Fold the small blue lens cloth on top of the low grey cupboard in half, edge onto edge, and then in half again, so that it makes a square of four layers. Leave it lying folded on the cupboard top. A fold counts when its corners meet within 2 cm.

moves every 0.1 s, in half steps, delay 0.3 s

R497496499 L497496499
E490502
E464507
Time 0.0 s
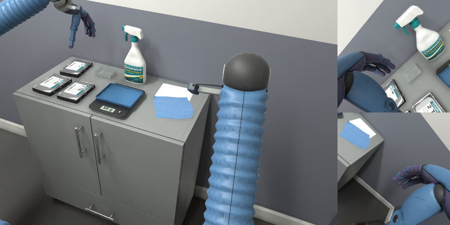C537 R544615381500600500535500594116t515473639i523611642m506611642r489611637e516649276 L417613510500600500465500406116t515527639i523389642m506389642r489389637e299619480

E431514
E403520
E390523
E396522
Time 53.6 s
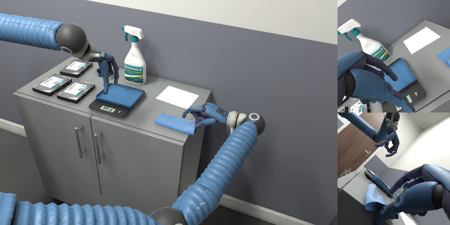C537 R529668454431566529439425525035t515506644i515577643m506535580r491532571e506670343 L453636462519598493465501406037t516496644i515422642m506466580r491469570e313592476

hold
hold
Rt500501500i500497500
R498496499t500504500i500495499
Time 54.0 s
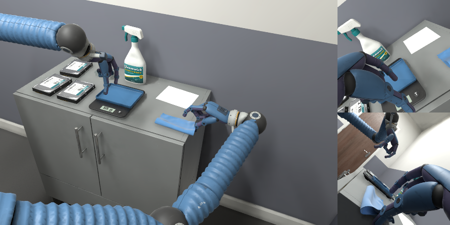C537 R529668454431566529439425525037t515504644i515577643m506535580r491532571e507669343 L453636462519598493465501406037t516496644i515422642m506466580r491469570e313592476

Rt500504500i500494499
Rt499505500i499495500
Rt499505500i500496500
Rt499505500i500496500
Rt499505500i500495500
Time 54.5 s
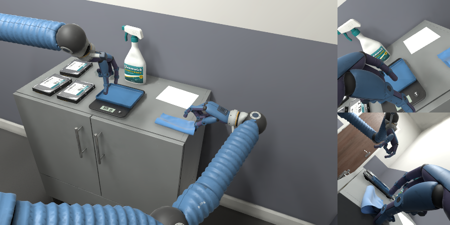C537 R530668454431566529439425525030t516508644i515572642m506535580r491532571e507669343 L453636462519598493465501406037t516496644i515422642m506466580r491469570e313592476

Rt499505500
Rt499505500i500496500
Rt499505500i500495500
Rt499505500
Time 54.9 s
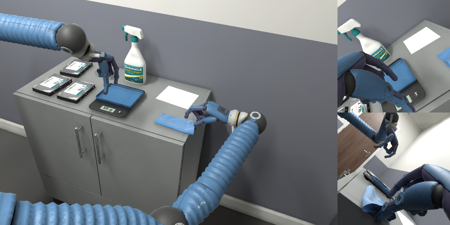C537 R530668454431566529439425525022t516514644i515566642m506536580r491532571e507669343 L453636462519598493465501406037t516496644i515422642m506466580r491469570e313592476

Rt499505500i500495500
Rt499505500i500495500
Rt499505500i500495500
Rt499505500i500495500
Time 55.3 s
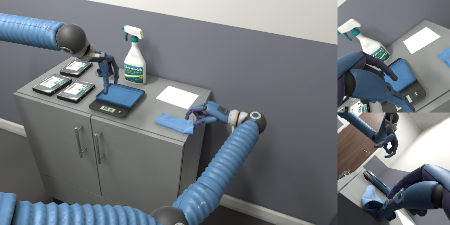C537 R530668454431566529439425525015t516518644i515561642m506536580r491532571e507669343 L453636462519598493465501406037t516496644i515422642m506466580r491469570e313592476

Rt499505500i500495500
Rt499505500i500495500
Ri500495500
Rt499504500i500494500
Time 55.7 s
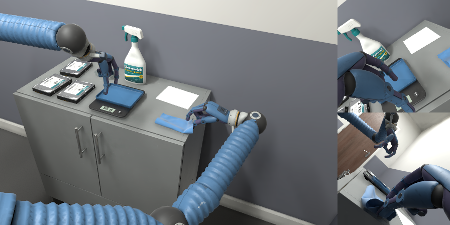C537 R530668454431566529439425525008t516522645i515555642m506536580r491532571e507669343 L453636462519598493465501406037t516496644i515422642m506466580r491469570e313592476

Rt499504500i500494500
Rt499504499i500494499
Ri500494499
Rt499504499
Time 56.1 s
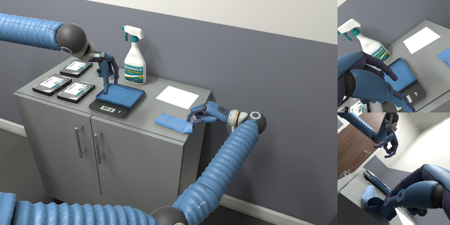C537 R530668454431566529439425525002t516525645i515548643m506536580r491532571e507669343 L453636462519598493465501406037t516496644i515422642m506466580r491469570e313592476

Rt499505499i500497500
hold
Rt499505499
Rt499504500i501493497r500500499
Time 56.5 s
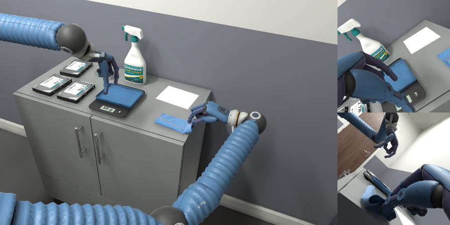C537 R530668454431566529439425525000t516529644i515545644m506536580r491532571e507669343 L453636462519598493465501406037t516496644i515422642m506466580r491469570e313592476

Rt499508500i502488495m501499497r500500497
Rt499513499i503484492m500500496r500500496
Rt499514499i503485493m500500496r500500496
Rm500500496r500501496
Rm500500496r500501496
Rt499514499r500501497
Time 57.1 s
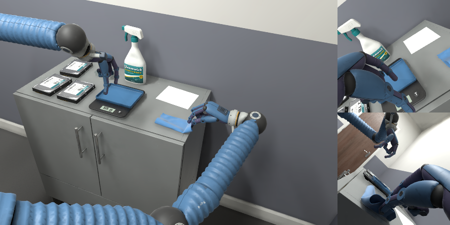C537 R530668454431566529439425525000t516529644i515544643m506536578r491532566e507669343 L453636462519598493465501406037t516496644i515422642m506466580r491469570e313592476

Rm501500496r500501497
Rr500501497
Rm500500496r500501497
Rm500500496r500501497
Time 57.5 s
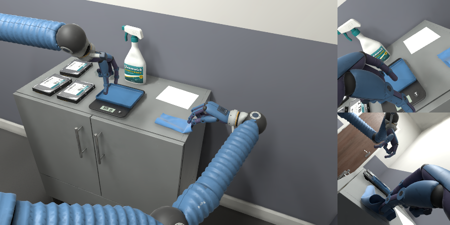C537 R530668454431566529439425525000t517529644i516544643m506537576r491533562e507669343 L453636462519598493465501406037t516496644i515422642m506466580r491469570e313592476

Rr500502498
Rm500500496
hold
hold
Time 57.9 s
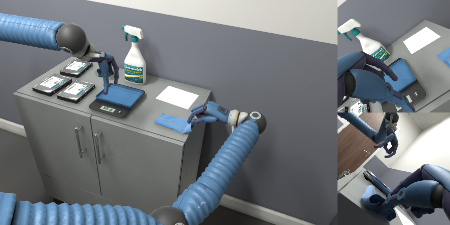C537 R530668454431566529439425525000t517529644i516544643m506537573r491536558e507669343 L453636462519598493465501406037t516496644i515422642m506466580r491469570e313592476

Rm501500496
hold
hold
Rm500500496
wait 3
Rm500500497
hold
hold
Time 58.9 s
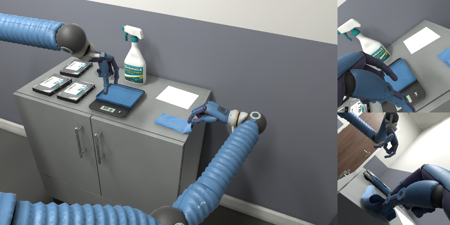C537 R530668454431566529439425525000t517529644i516544643m506537569r491536558e507669343 L453636462519598493465501406037t516496644i515422642m506466580r491469570e313592476

Rm501500497
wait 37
R491482500495500488500
R485470503491498475500
R478462507489498469500
R472466510486500470500
R466470514486502470500
